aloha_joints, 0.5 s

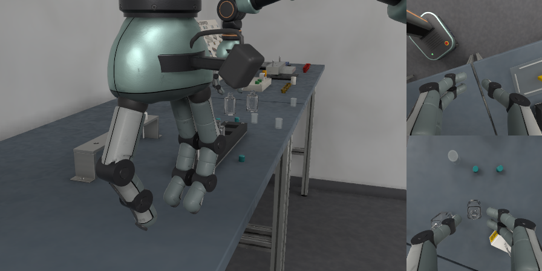R joints 2 53 56 57 -72 -45, 354 -655 932, 0 0 -100, 96 30 0, 44, tips 0 -31 145, 12 30 146, -12 30 146. L joints 2 22 107 23 -108 -120, 421 332 1013, 0 0 -100, 60 80 0, 26, tips 0 22 146, 12 -21 146, -12 -21 147. Torso joints 925. Base. Camera 374 656 1164, 5 -96 -28, -100 -5 0
[0.036, 0.381, 1.865, 0.402, -1.877, -2.102, 0.20, 0.000, 0.022, 0.146, 0.012, -0.021, 0.146, -0.012, -0.021, 0.147, 0.027, 0.924, 0.977, 0.995, -1.250, -0.789, 0.35, 0.000, -0.031, 0.145, 0.012, 0.030, 0.146, -0.012, 0.030, 0.146, 0.925, 0.000, 0.000, 0.000]

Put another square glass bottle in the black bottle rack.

[0.035, 0.382, 1.867, 0.403, -1.877, -2.101, 0.21, 0.000, 0.022, 0.145, 0.012, -0.021, 0.146, -0.012, -0.021, 0.147, 0.118, 0.843, 0.821, 0.917, -1.198, -0.848, 0.35, 0.000, -0.031, 0.145, 0.012, 0.030, 0.146, -0.012, 0.030, 0.146, 0.925, 0.000, 0.000, 0.000]
